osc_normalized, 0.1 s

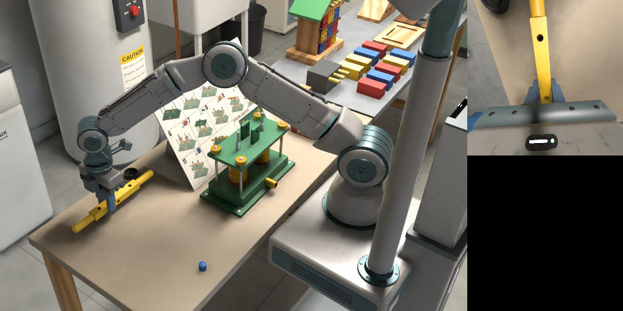R 583 359 38, 0 0 -100, -100 -5 0, 23. Base. Camera -292 920 965, 49 -62 -61, -78 -63 0

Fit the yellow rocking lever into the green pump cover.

[-0.009, -0.005, 0.057, 0.000, 0.000, 0.000, 1.00, 0.000, 0.000, 0.000]
